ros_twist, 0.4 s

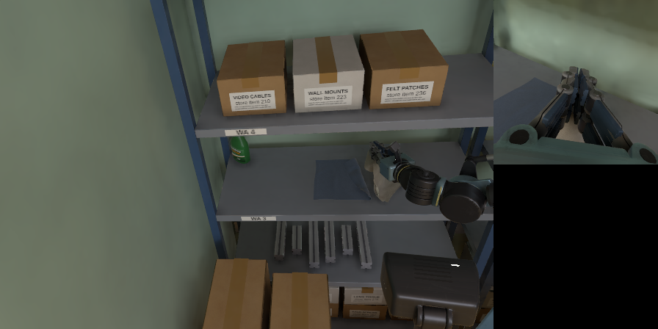R 215 662 157, 41 89 -17, 91 -42 -1, 3. Camera -683 70 958, 43 66 -62, 77 -62 -12

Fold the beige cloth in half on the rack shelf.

twist: {linear: {x: 0.042, y: -0.039, z: 0.016}, angular: {x: 0.02, y: -0.03, z: 0.00}}
gripper: {position: 0.000}
